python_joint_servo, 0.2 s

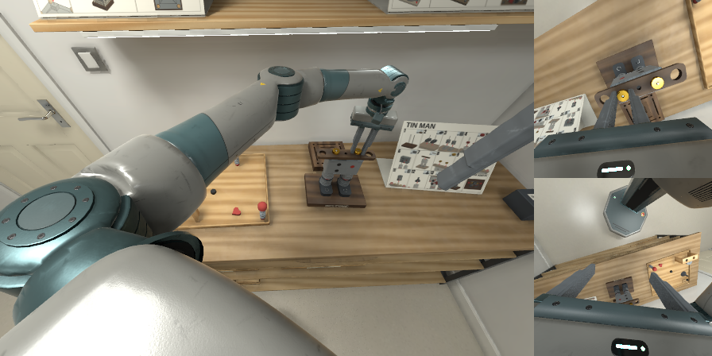R joints 104 36 -63 124 -59 99 -98, 410 -108 1360, -4 19 -98, -26 95 20, 128. L joints 84 11 -90 49 -94 85 -120, 784 111 1034, 0 0 -100, -37 93 0, 27. Torso joints 863. Base. Head 36 51. Camera 120 45 1582, 50 37 -78, 59 -81 0
right.servo_j([1.818, 0.628, -1.108, 2.168, -1.024, 1.736, -1.718])
right.gripper.move(0.128)
left.servo_j([1.459, 0.198, -1.577, 0.862, -1.641, 1.475, -2.094])
left.gripper.move(0.027)
torso.move(0.863)
base.move(0.000, 0.000, 0.000)
head.move(0.634, 0.888)

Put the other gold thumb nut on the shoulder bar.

right.servo_j([1.819, 0.628, -1.108, 2.169, -1.024, 1.735, -1.717])
left.servo_j([1.463, 0.202, -1.587, 0.871, -1.633, 1.471, -2.708])
left.gripper.move(0.018)
